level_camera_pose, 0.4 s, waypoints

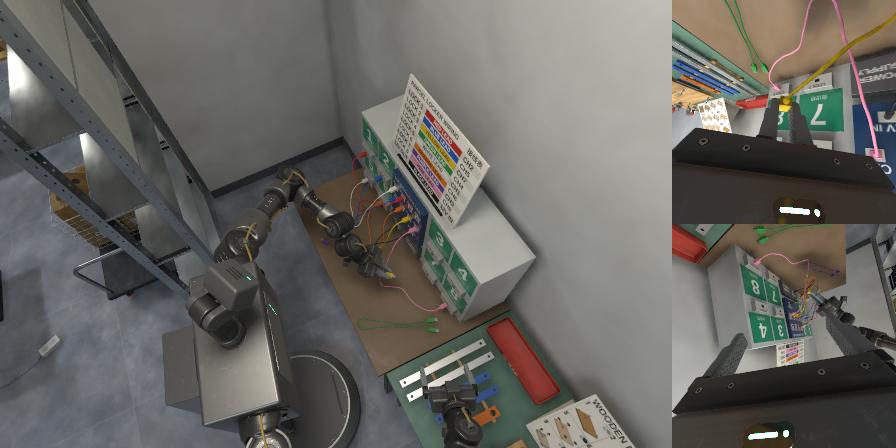R 180 1244 222, -3 57 82, -100 0 -4, 110. L 45 1434 602, 63 75 -20, 33 -3 94, 15. Base. Camera 1643, -9 86 49, 100 10 0
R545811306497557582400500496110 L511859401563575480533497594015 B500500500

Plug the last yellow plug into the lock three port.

R545811305 L528851403567573513481500598000
